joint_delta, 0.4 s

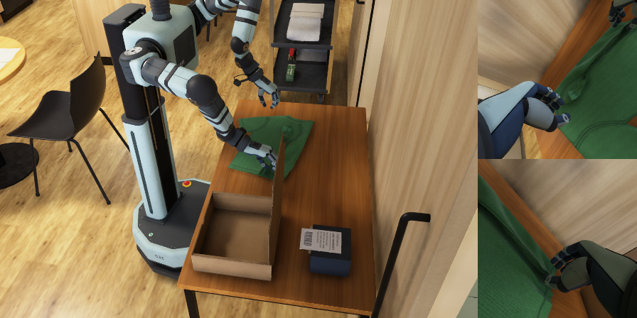R joints 99 22 26 115 1 73 -33, 512 -154 834, 43 -2 -90, 90 -1 43, 23, tips 13 21 104, 18 57 105, 3 56 105, -11 56 102. L joints 126 2 37 135 48 37 29, 412 102 910, 3 0 -100, -100 1 -3, 18, tips 13 -26 104, 18 -56 105, 3 -57 105, -10 -58 103. Torso joints 757. Base. Camera 883 -1267 1869, -31 70 -65, 93 38 -4

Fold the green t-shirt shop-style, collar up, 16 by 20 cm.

R453652725559743452487498t500501500i500500500m500500500r500500500 L445462483500512543546506t499505501i500498500m500500501r500500500 T501 B500500500
